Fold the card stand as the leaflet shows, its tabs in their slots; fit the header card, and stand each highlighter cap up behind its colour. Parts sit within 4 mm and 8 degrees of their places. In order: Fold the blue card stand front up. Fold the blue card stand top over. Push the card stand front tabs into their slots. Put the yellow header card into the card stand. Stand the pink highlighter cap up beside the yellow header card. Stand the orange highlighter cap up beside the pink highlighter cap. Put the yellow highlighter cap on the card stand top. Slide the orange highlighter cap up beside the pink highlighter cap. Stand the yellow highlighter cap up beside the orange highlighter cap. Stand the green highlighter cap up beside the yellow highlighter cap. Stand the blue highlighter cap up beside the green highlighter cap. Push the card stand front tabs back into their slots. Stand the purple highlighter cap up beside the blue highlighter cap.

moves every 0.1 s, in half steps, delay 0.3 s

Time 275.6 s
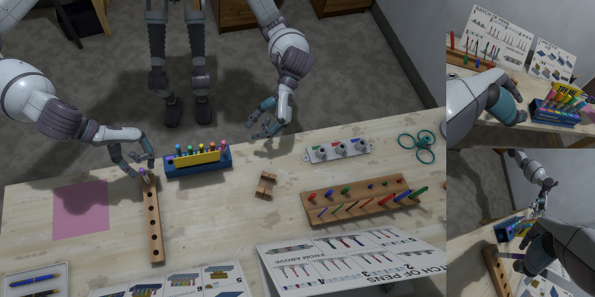C565 R439716333531577444586502550017t521533653i523585655m509555593e316677419 L523726369424557468461500592010t521464654i523420655m509446593e556754511

hold
hold
hold
hold
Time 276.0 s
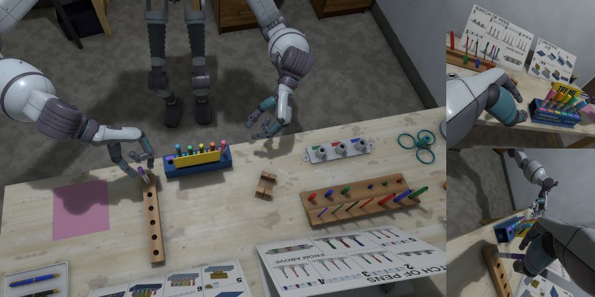C565 R439716333531577444586502550017t521533653i523584655m509555593e316677419 L523726369424557468461500592010t521464654i523420655m509446593e556754511

hold
hold
hold
hold
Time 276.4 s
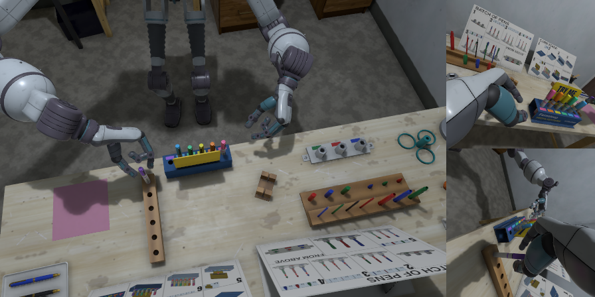C565 R439716333531577444586502550017t521533653i523584655m509555593e316677419 L523726369424557468461500592010t521464654i523420655m509446593e556754511

R499502498491498493500
R497504495485498487500
R497504497
R498500499495500495500
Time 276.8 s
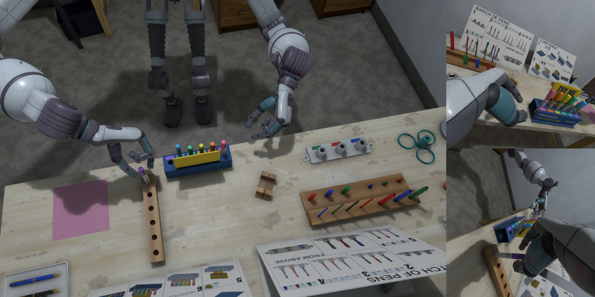C565 R439716333531577444586502550017t521533653i523584655m509555593e316677419 L523726369424557468461500592010t521464654i523420655m509446593e556754511

hold
hold
R501498498
hold
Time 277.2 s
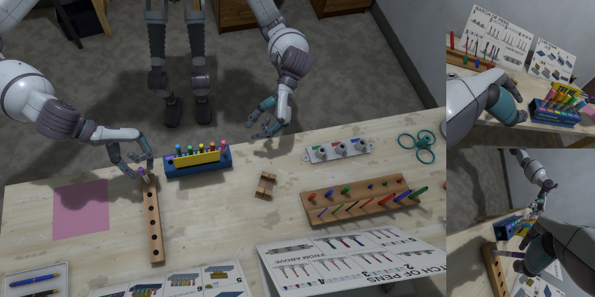C565 R439716332536571440586500551016t521533653i523584655m509555593e314681422 L523726369424557468461500592010t521464654i523420655m509446593e556754511

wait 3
Rt500503500i500496500
Rt500505500i501495500
Ri501495500
Rt500504500i501495500
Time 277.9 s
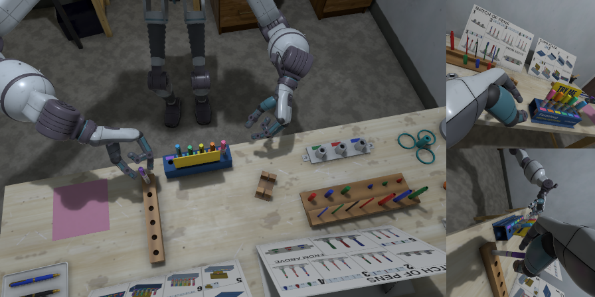C565 R439717332536571440586500551016t521533653i523584655m509555593e314681422 L523726369424557468461500592010t521464654i523420655m509446593e556754511

R500498500t500504500i500495500
Rt500504500i500495500
Rt500504500i501495500
Rt500504500i501495500
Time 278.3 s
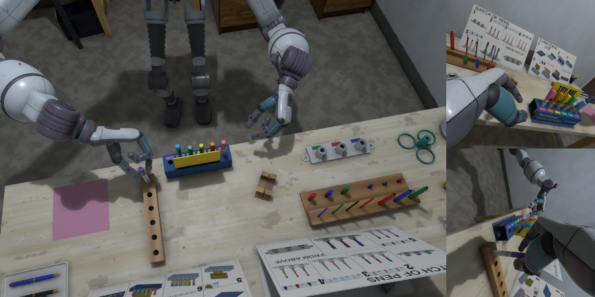C565 R439717332536571440586500551009t522538653i524578655m509555593e314681422 L523726369424557468461500592010t521464654i523420655m509446593e556754511

Rt500502499i500497499
Rt501506498i501494498m500500497
Rt501511496i502490496m500499496
Rt501512496i502489496
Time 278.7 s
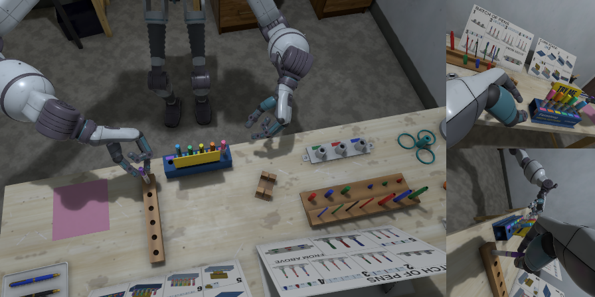C565 R439716332536571440586500551003t522541654i524574656m509555593e314681422 L523726369424557468461500592010t521464654i523420655m509446593e556754511

Rm500500496
Rt501511497i501490497m500500496
Rm500500496
Rm500500496
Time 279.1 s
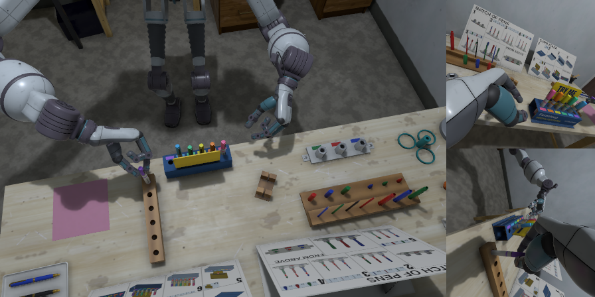C565 R439716332536571440586500551000t522542653i525572654m509554589e314681422 L523726369424557468461500592010t521464654i523420655m509446593e556754511

hold
Rm500500496
hold
Rm500501497
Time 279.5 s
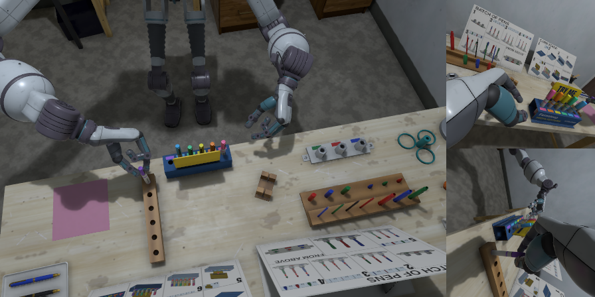C565 R439716332536571440586500551001t521542653i524572654m509554585e314681422 L523726369424557468461500592010t521464654i523420655m509446593e556754511

R500502500
hold
hold
hold
R500482500
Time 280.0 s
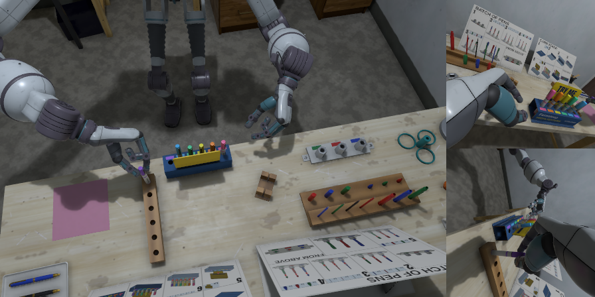C565 R439716332536571440586500551001t521542653i524572654m509555580e314681422 L523726369424557468461500592010t521464654i523420655m509446593e556754511

R502464501
R512442503e501470490
R527436508499500502500e507464483
R549438524496500505500e515462475
R567452542493500509500t503511497m500501499e520464473
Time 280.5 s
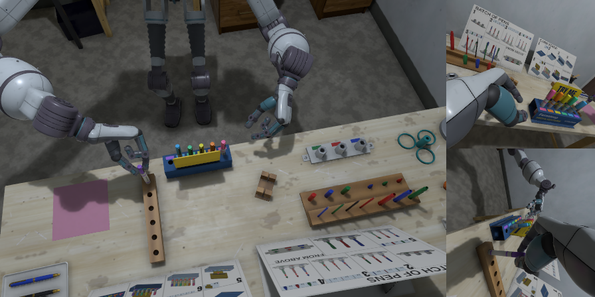C565 R439712332536571440586500551001t521542653i524572654m509555580e314680422 L523726369424557468461500592010t521464654i523420655m509446593e556754511

R572476562488500511500e517468478
R569494572485500515500e519470478
R554506565488500513500e518480482
R537504546491500510500
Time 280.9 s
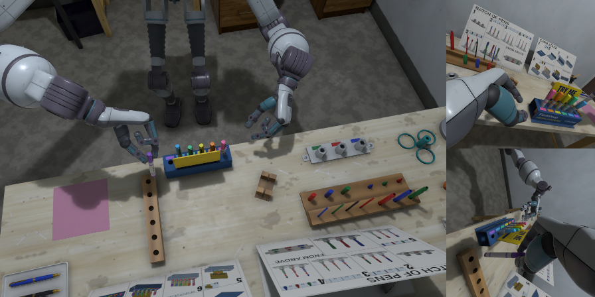C565 R449701338533571437586505551001t521542653i524572654m509556579e316673417 L523726369424557468461500592010t521464654i523420655m509446593e556754511

R518504524
hold
hold
hold
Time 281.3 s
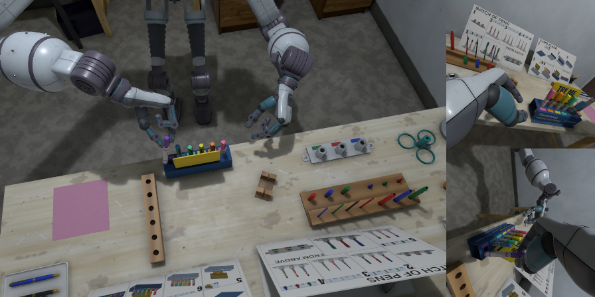C565 R459701349527568432585516550002t521542653i524572654m509556579e320668414 L523726369424557468462500592010t521464654i523420655m509446593e556754511

hold
R501506496505500491500
R504512495509500484500
R501512496508500488500t504511497
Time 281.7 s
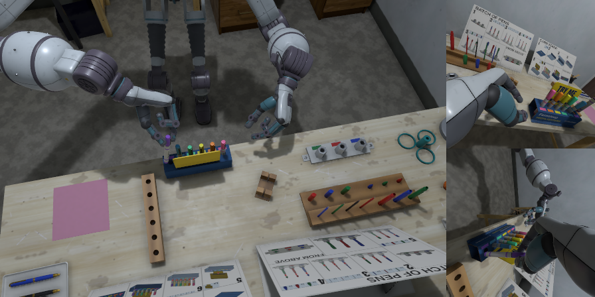C565 R459702350527568432585516550002t521542653i524572654m509556579e320668413 L523726369424557468461500592010t521464654i523420655m509446593e556754511

R501506498
hold
hold
hold
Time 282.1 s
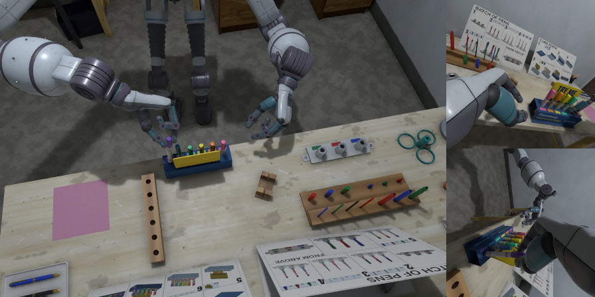C565 R459703349532569435586508550002t522542653i524572654m509556579e319672415 L523726369424557468461500592010t521464654i523420655m509446593e556754511

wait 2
R499500498
R497502495
R497506495
R501508498
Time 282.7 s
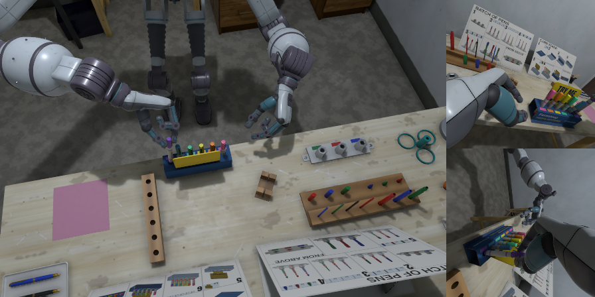C565 R460703349532568435586508550002t522542653i524572654m509556579e319672415 L523726369424557468461500592010t521464654i523420655m509446593e556754511

R502508501
R501508502
R499508502
R498508499
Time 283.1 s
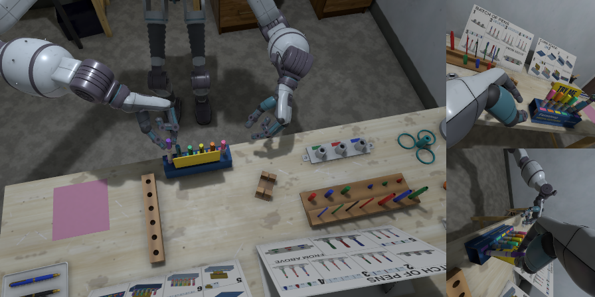C565 R459704348532568435586508551002t522542653i524572654m509556579e319672415 L523726369424557468461500592010t521464654i523420655m509446593e556754511

hold
hold
R500500500
hold
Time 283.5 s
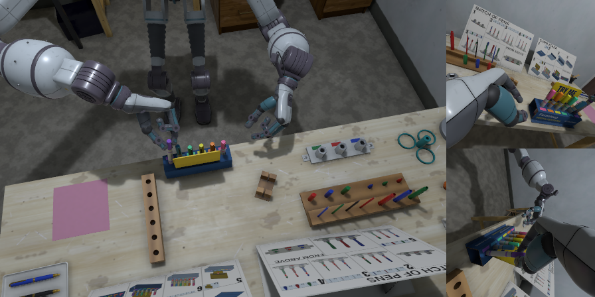C565 R459706348532568435586508550002t522542653i524572654m509556579e319673415 L523726369424557468461500592010t521464654i523420655m509446593e556754511

hold
R495504495504500495500
R492508491509500492500
R487516488511500491500
R489520488509500490500
R490526491507500491500e495518509
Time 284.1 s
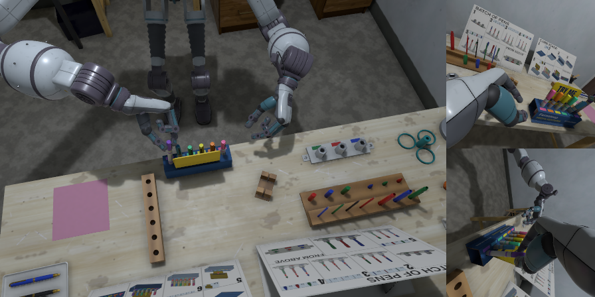C565 R459707348534569436586505551002t522542653i524572654m509556579e319674415 L523726369424557468461500592010t521464654i523420655m509446593e556754511

R496526493505500495500
R497528497
R500528500
R498524499
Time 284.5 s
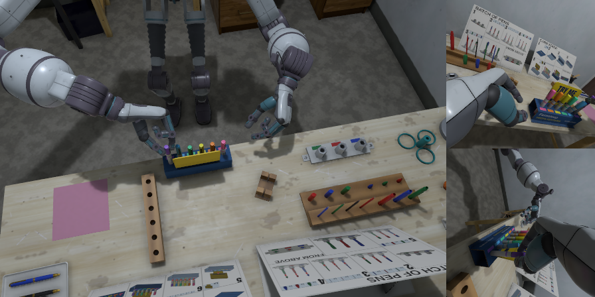C565 R457711346538570440586497551002t522542653i524572654m509556579e318678417 L523726369424557468461500592010t521464654i523420655m509446593e556754511

R500520500
R500514500
hold
hold
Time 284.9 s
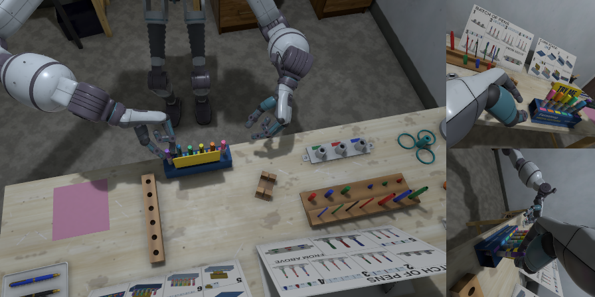C565 R457716346538571441586496551002t522542653i524572654m509556579e318680418 L523726369424557468461500592010t521464654i523420655m509446593e556754511

hold
hold
R500502500
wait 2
Rt502506499i501495499
Rt501500500i500499500
Rt500499500i500501500
hold
Rt500499500i500501500
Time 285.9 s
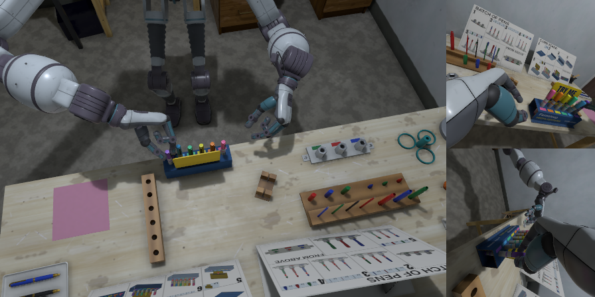C565 R457717346538571441586496551002t522542653i524572655m509556579e318681418 L523726369424557468461500592010t521464654i523420655m509446593e556754511

Ri500501500
Rt501498500i500502500
hold
Rt500499500i499502500m500500502
Ri499502500m500498505
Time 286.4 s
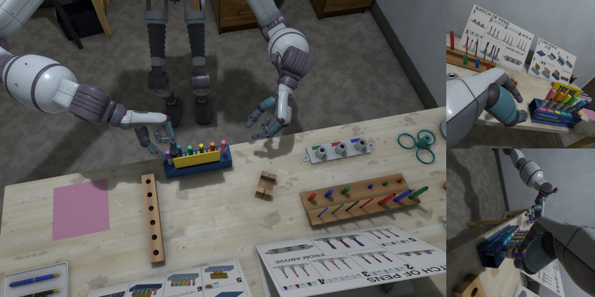C565 R457717346538571441586496551005t522540653i524574655m509556579e318681418 L523726369424557468461500592010t521464654i523420655m509446593e556754511

Rt499500500m500498509
Ri500501500m500499505
R496494505i500501500m500500503
R491484516m500500503
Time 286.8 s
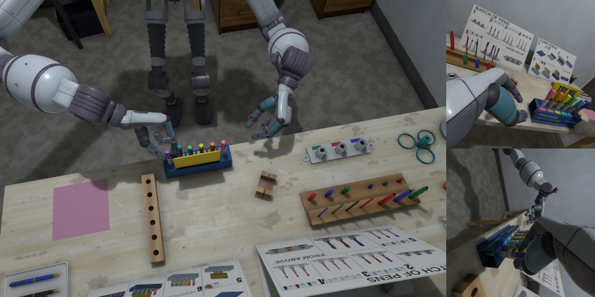C565 R457717346538571441586496551007t522538653i524577655m509555582e318681418 L523726369424557468461500592010t521464654i523420655m509446593e556754511

R485476529498504499500
R485472539494510498500m500500503e465474521
R490480541492520500500m500500503e467476522
R499494533488526499500e479492517
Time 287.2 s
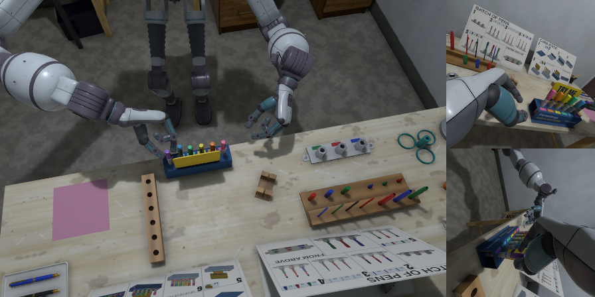C565 R456715348538571441586496551007t522538653i524578655m509554588e317681419 L523726369424557468461500592010t521464654i523420655m509446593e556754511

R509504527486530498500m500500503e496530515
R512512524484534499500e512576518
R512508522482538499500e527604520
R512512522480542498500
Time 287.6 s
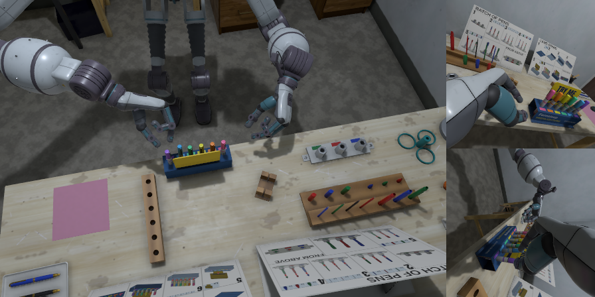C565 R454712354529566431593499538007t522538653i524578655m509554592e312677423 L523726370424557468462500592010t521464654i523420655m509446593e556754511

R514512523476548497500
R517514521475550499500
R521516508480542498500
R521516491485528500500
